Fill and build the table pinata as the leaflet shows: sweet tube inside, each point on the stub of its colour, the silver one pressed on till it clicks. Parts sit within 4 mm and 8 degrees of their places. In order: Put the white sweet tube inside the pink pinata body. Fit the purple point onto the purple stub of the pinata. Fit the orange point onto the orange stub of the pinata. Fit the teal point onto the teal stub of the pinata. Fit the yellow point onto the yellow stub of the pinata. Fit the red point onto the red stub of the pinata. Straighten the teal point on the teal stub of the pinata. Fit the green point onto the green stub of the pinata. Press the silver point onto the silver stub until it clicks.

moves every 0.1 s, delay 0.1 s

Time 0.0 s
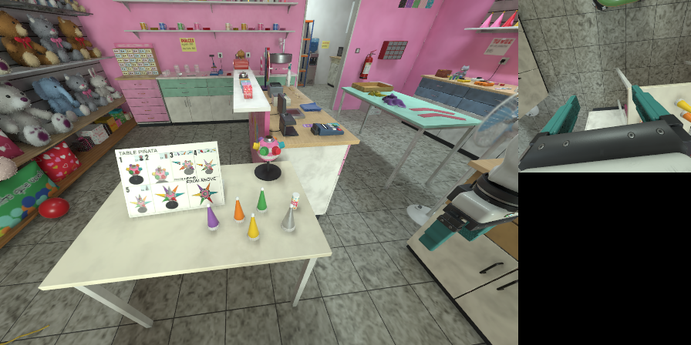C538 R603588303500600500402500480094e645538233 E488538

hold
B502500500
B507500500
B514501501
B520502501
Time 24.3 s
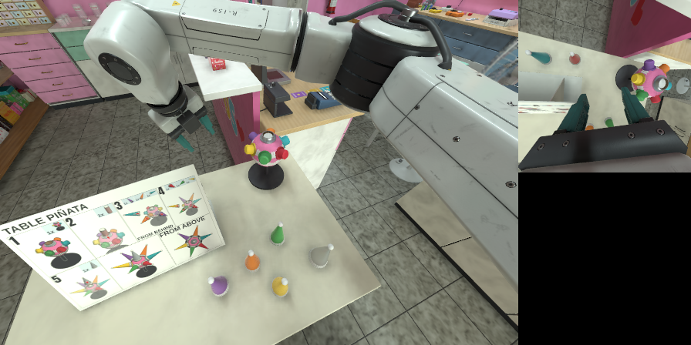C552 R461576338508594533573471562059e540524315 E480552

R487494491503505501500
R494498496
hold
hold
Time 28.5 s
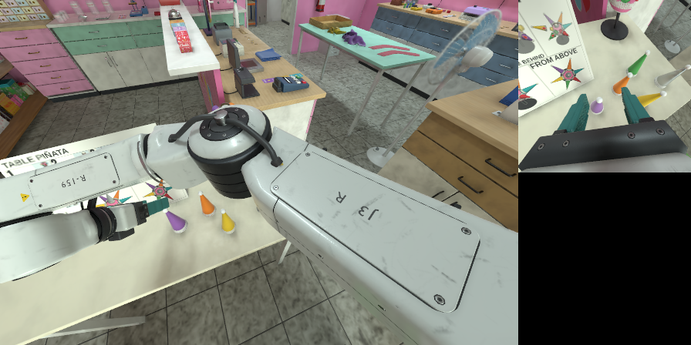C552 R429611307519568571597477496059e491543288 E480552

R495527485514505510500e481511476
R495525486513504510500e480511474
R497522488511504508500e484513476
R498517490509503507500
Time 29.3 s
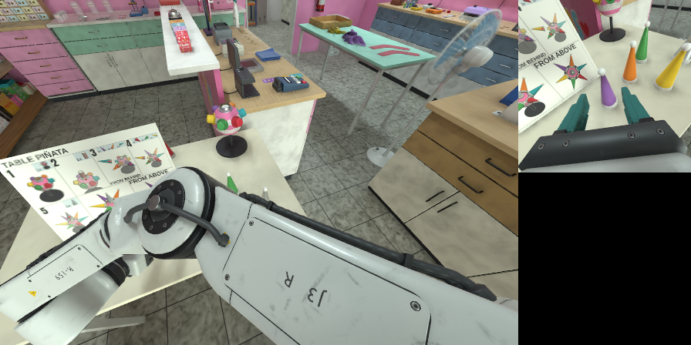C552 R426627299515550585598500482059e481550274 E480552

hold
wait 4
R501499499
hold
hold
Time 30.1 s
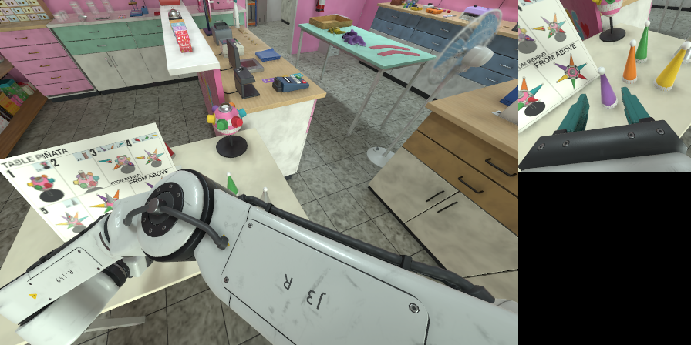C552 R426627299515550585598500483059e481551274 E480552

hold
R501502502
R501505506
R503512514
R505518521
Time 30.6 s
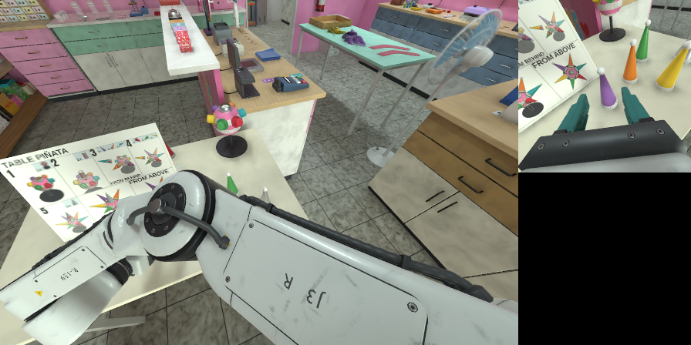C552 R427628301515550585598500482059e481551274 E480552

R506523526
R506523527
R505519523
R504514517
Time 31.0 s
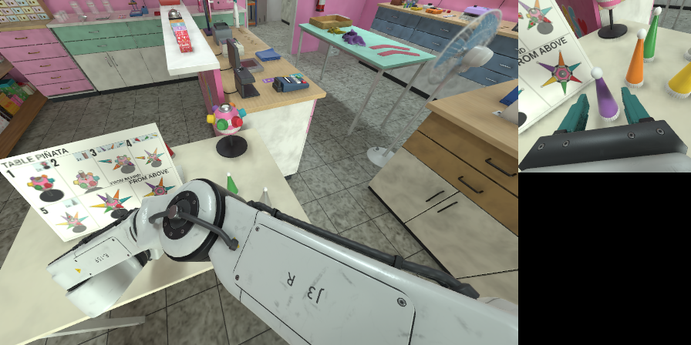C552 R429638311516550585598500482059e484557275 E480552

R502508510
R501504506
hold
R500500501
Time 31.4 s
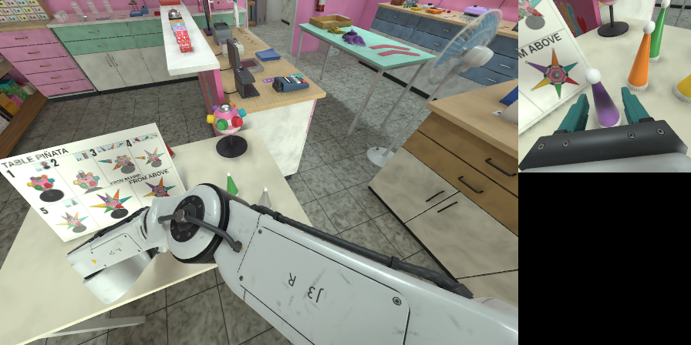C552 R430641316515550585598500482059e485559275 E480552

hold
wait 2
R500500499500500501460
R500500499500500501460
R500499500500500500460
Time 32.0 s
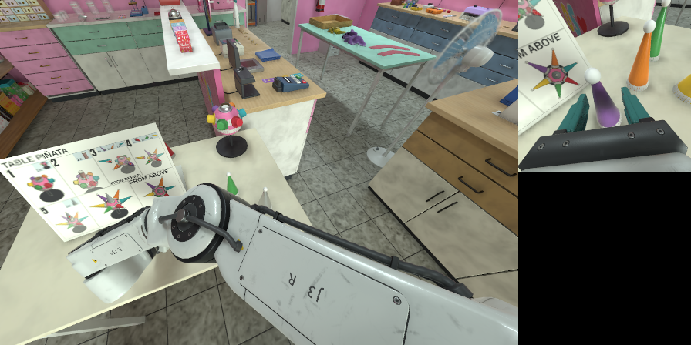C552 R430641315515550585598501483059e485560275 E480552

hold
R500499500500500500460
R500500500500500500460
hold
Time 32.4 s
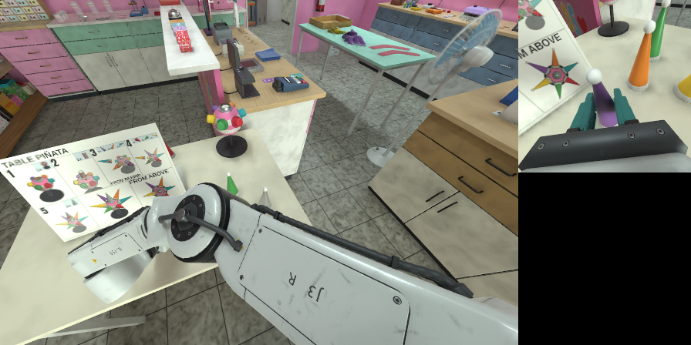C552 R430641316515550585598500483033e485559275 E480552

hold
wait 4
R501498501499500500500
R502495502498500500500
R502487505496500499500
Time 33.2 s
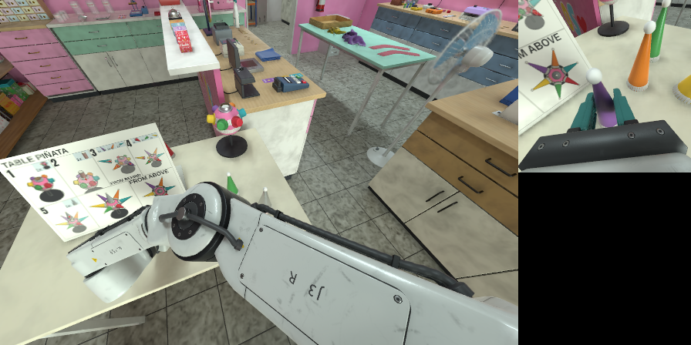C552 R430640316515551585598500483033e486558277 E480552

R502480508493500498500
R503472512491500498500
R504468514489500498500
R504470513489500497500
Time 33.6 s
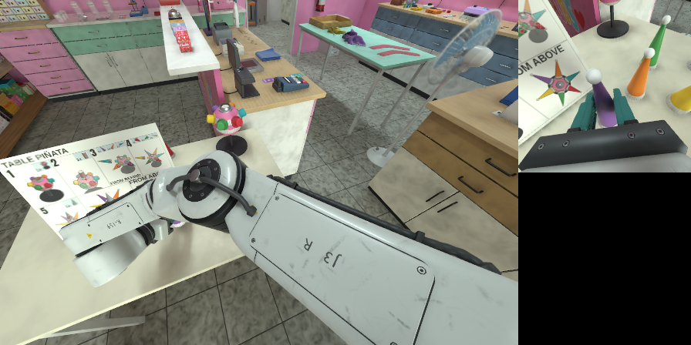C552 R431630320516561578598495483033e491549287 E480552

R504476510491500498500
R503484506495500499500
R501491504497500499500
R500497501
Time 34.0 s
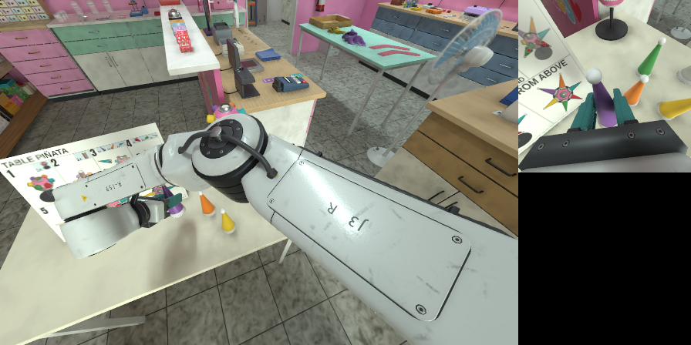C552 R432623323517567572598492484033e494544291 E480552

hold
hold
R501496501500501500500
R503492503499501500500
R505483508495501499500
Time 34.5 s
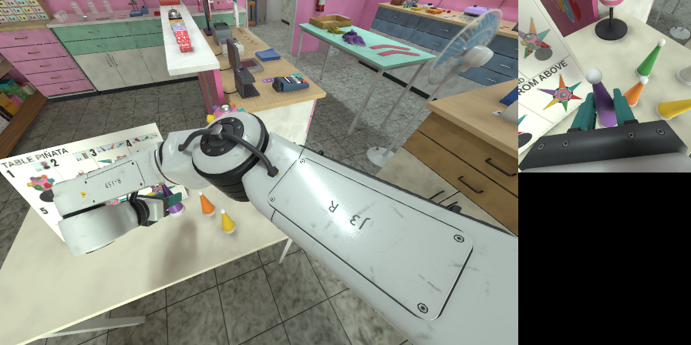C552 R432622324518568571598491484033e494543292 E480552

R508475513491500497500
R514467519489500496500
R520463523488500496500
R526462527488500495500
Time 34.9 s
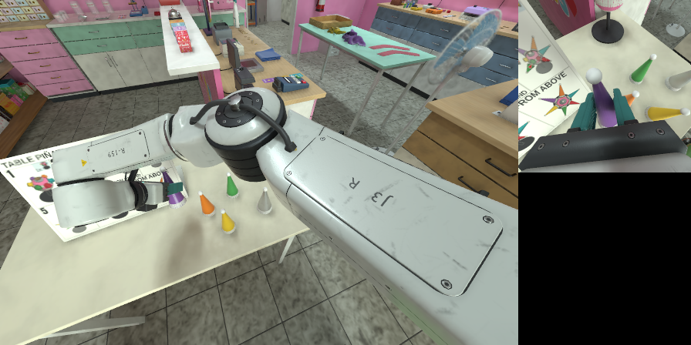C552 R436612329521574564598486484033e500536297 E480552

R531465529489500494500
R535469531492500494500
R538473532494500494500
R541478532495499493500
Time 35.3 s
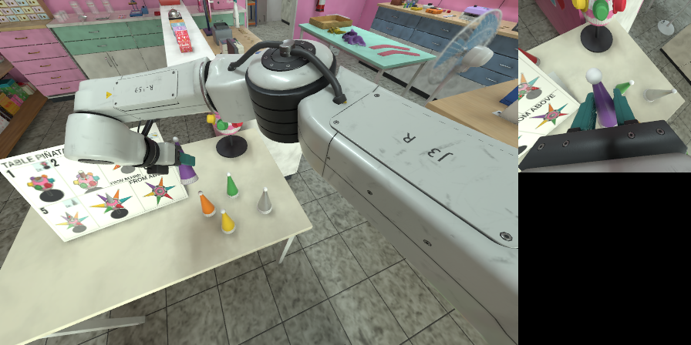C552 R449597341527581552596476488033e512527306 E480552

R543481532496499493500
R545484533498499494500
R546487533500499494500
R546490533501499493500
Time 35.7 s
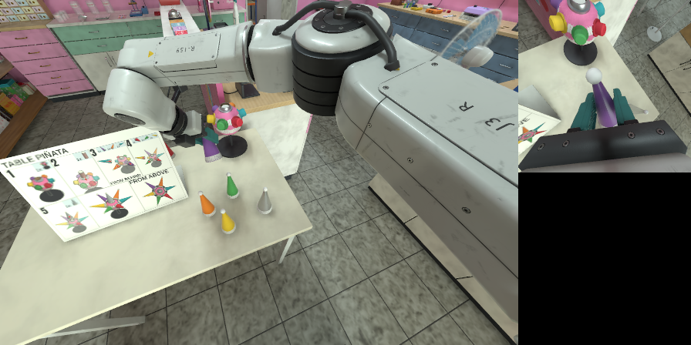C552 R469588357535581547593465491033e529520312 E480552

R546492532501499493500
R547494532502499493500
R546495530503499494500
R540497526503499495500
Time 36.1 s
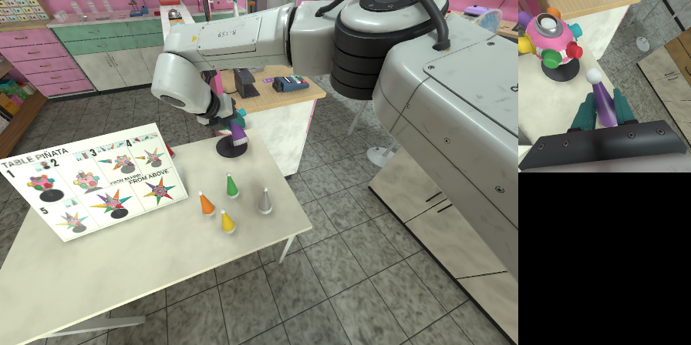C552 R487586369541577549590457492033e538518314 E480552

R532498521502499495500
R521499513502500497500
R511499507
R504499503501500499500
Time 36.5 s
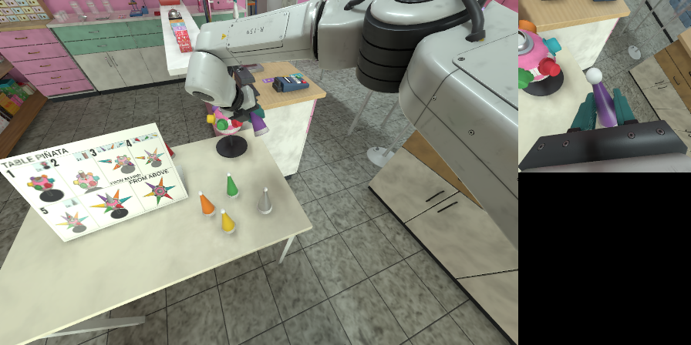C552 R500585378545572552587452491033e545516315 E480552

hold
hold
hold
B501502500
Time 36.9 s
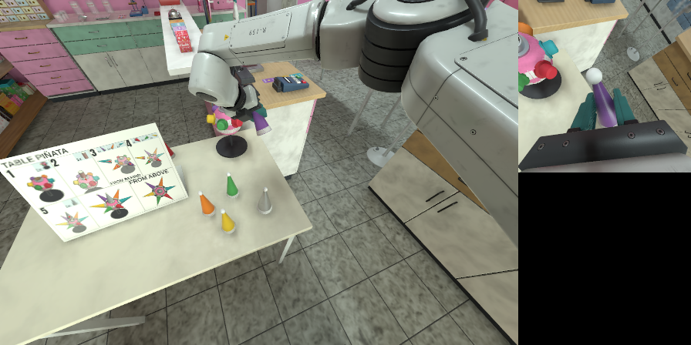C552 R501585379546571553587451490033e546516315 E480552

B504506500
B508511500
B512516500
B515521500
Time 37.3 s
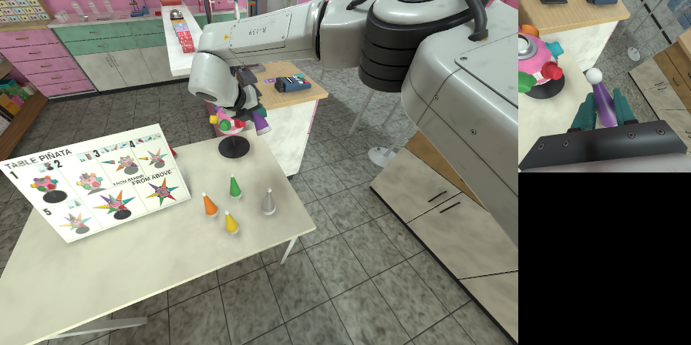C552 R501585379546571553587451490033e547516315 E480552

B517525500
R500500499 B520529500
B524533500
B526536500
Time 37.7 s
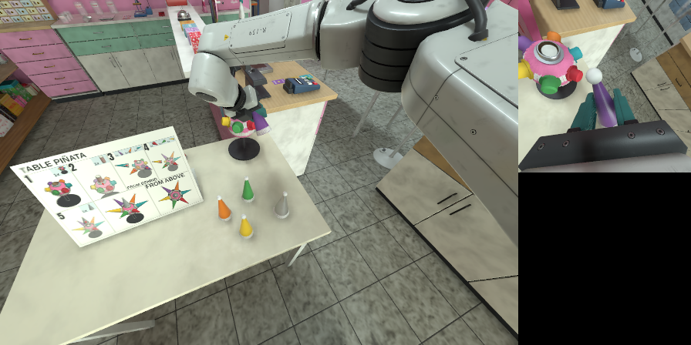C552 R501585378546571553587451490033e548516315 E480552

B528539501
B530543501
B532546500
B534547500
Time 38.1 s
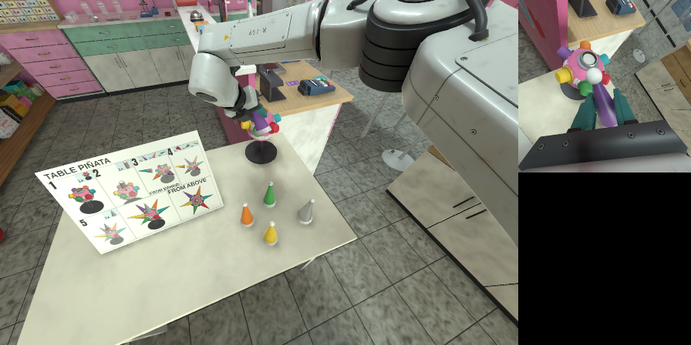C552 R501585378546571553587451490033e546516315 E480552

B535548500
B536550500
B537552500
B537552500
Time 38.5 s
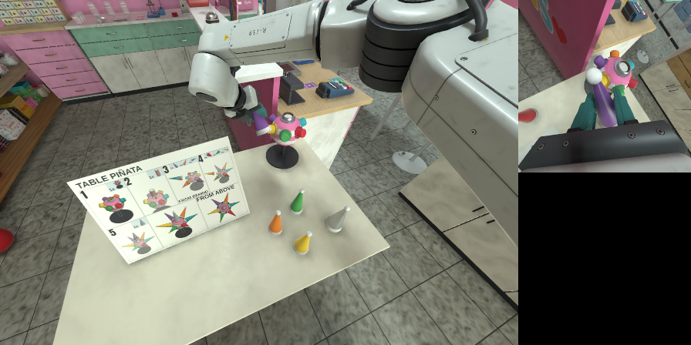C552 R501585378546571553587451490033e546516315 E480552

B537551500
B537551501
B536550501
B535549500
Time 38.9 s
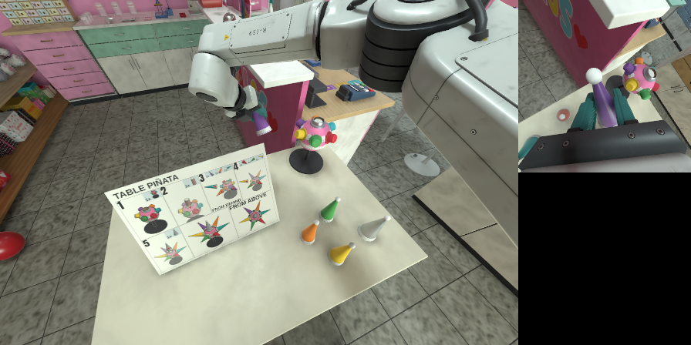C552 R501585378546571553587451490033e549516314 E480552

R501499500 B533547500
B532544500
B530542500
B528539500
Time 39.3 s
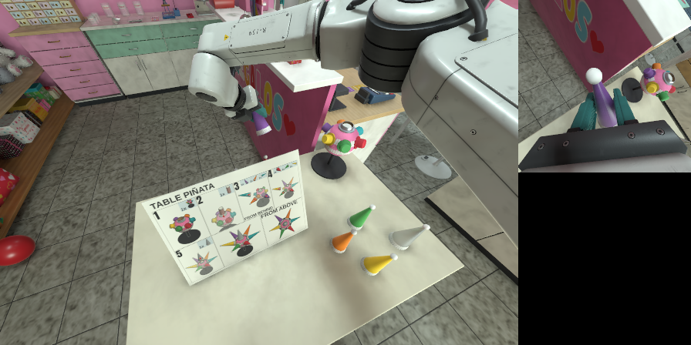C552 R501585378546571553587451490033e546516315 E480552

B526536500
B523532500
B520528500
B517524501
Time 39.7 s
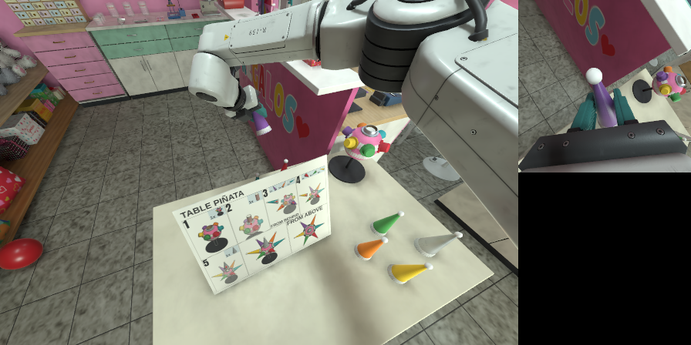C552 R501585378546571553587451490033e548516315 E480552

B514520501
B511516500
B507511500
B504505500
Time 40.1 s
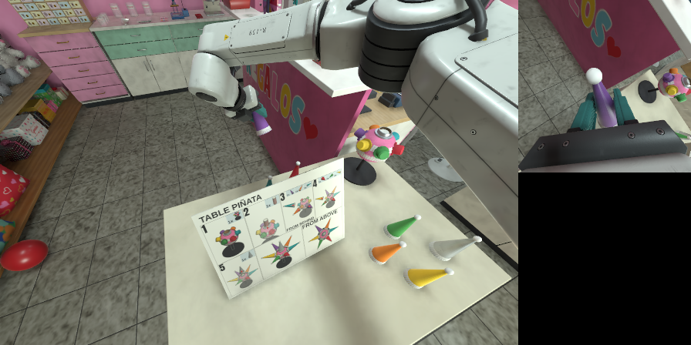C552 R501585378546571553587451490033e547516315 E480552

hold
hold
hold
hold
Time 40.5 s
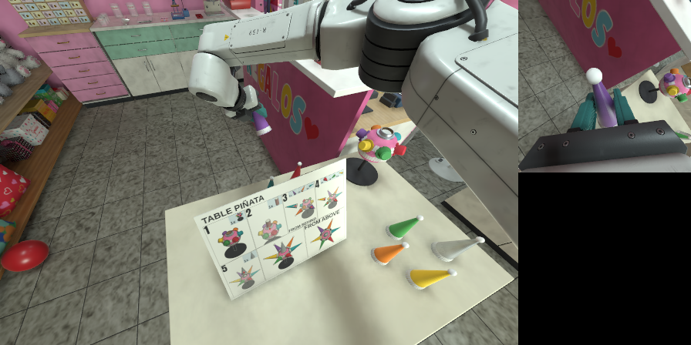C552 R501585378546571553587451490033e546516315 E480552

hold
R503500500500500499500
R507502502500501498500
R517505505500502496500
R528509508501502493500
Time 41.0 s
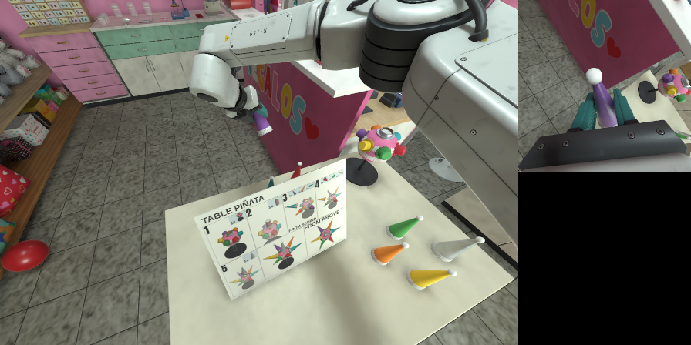C552 R503585379547571553586450490033e546516315 E480552

R540513511501503490500
R546516512501504488500
R550517513501505486500
R551516514501505486500
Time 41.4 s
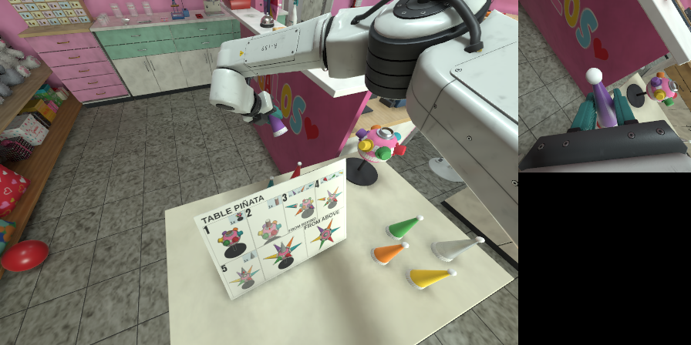C552 R518591383558563551578439486033e549519316 E480552

R551516514501504486500
R551517514501504486500
R551516514502504486500
R551516514502504487500
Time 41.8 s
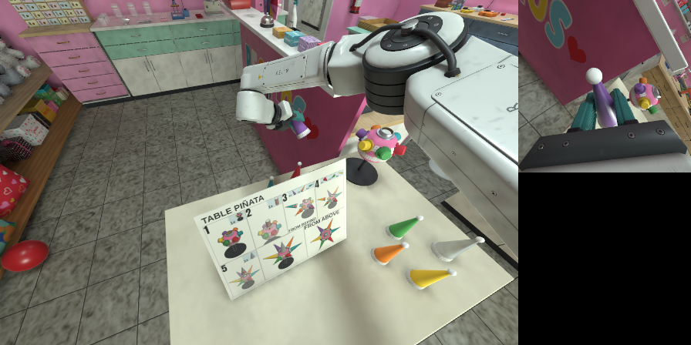C552 R540598389573549547563425480033e551526316 E480552

R551514513501504487500
R551512513501505486500
R550508512500505486500
R548504511499505487500
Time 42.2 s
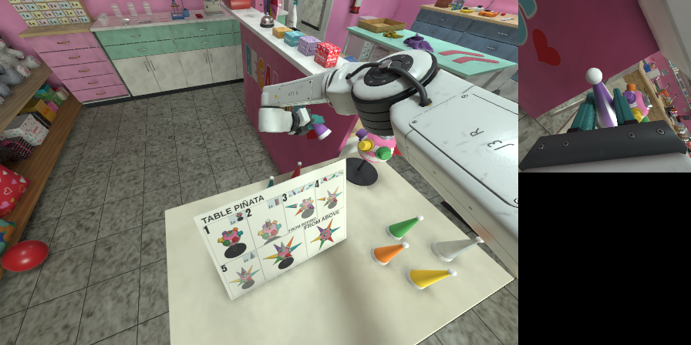C552 R562604395585532542545414475033e552536316 E480552

R544498510499504488500
R539496509499504489500
R532495508499504491500
R526495506499503493500
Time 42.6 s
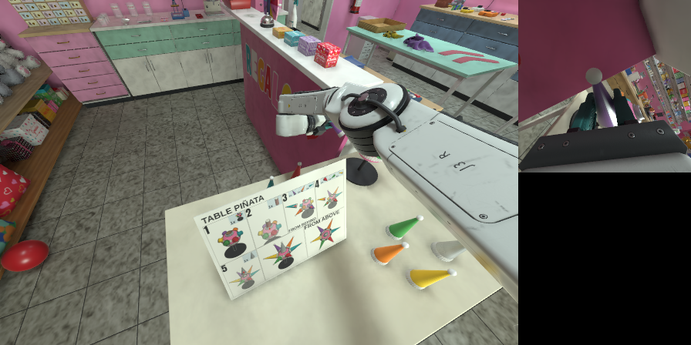C552 R581604399592517536527407474033e551547315 E480552

R517496504499502496500
R510498502499501498500
R504499501
R502499500500500499500
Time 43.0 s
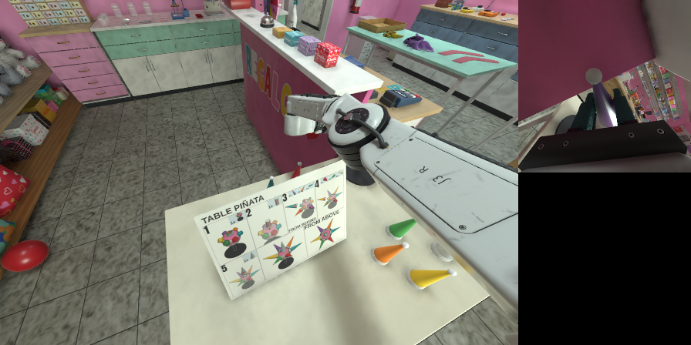C552 R589603401594511532519405475033e548553313 E480552

hold
hold
hold
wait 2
R498500501
